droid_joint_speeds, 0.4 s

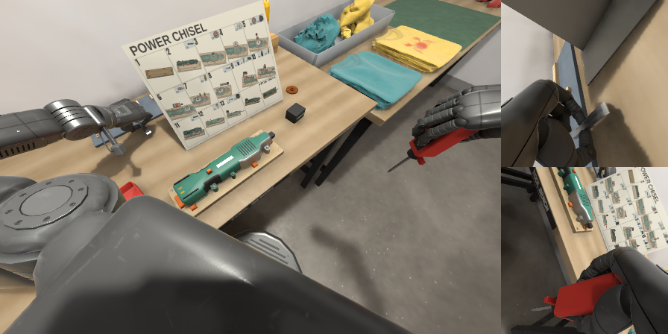R joints 84 59 -58 102 -65 82 122, 442 -209 180, 21 6 -98, -17 99 3, 34, tips 5 20 124, 22 66 126, 5 71 127, -13 60 122, -28 61 108. L joints 73 121 -96 122 47 -20 7, 296 577 24, 20 46 -86, -95 29 -7, 0, tips 17 -36 106, 19 -55 108, 7 -45 62, -10 -43 56, -22 -42 50. Torso joints 258. Base. Head 26 57. Camera 87 31 469, 43 23 -87, 43 -90 -3

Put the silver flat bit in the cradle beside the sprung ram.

[0.00, 0.00, 0.00, 0.00, 0.00, 0.00, 0.00, 0.81, 0.000, 0.000, 0.000, 0.000, 0.000, 0.000, 0.000, 0.000, 0.000, 0.000, 0.000, 0.000, 0.000, 0.000, 0.000, -0.44, 0.16, 0.31, 0.11, 0.48, 0.21, -0.23, 1.00, 0.000, 0.000, 0.000, 0.000, 0.000, 0.000, 0.000, 0.000, 0.000, 0.000, 0.000, 0.000, 0.000, 0.000, 0.000, 0.000, 0.000, 0.000, 0.000, 0.00, 0.00]
